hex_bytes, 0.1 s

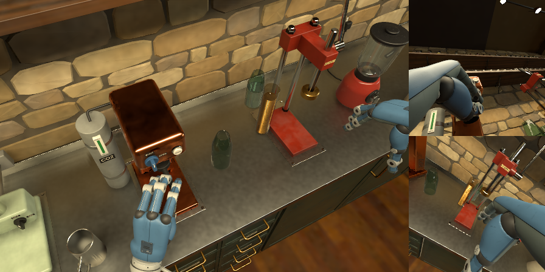R 533 776 532, 0 100 0, -45 0 89, 154, tips 26 -17 196, 37 167 198, 7 168 200, -22 168 194. L -93 805 403, 23 0 97, 1 100 -1, 3, tips 27 -58 198, 37 -81 199, 7 -93 199, -22 -85 194. Camera 1048, 0 81 59, 100 0 0

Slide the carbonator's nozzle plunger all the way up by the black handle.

8018008008008008000008008008008008008008008008008008008008037A37FD800800800FFF8007ED7FF8038127F780080080080080C800
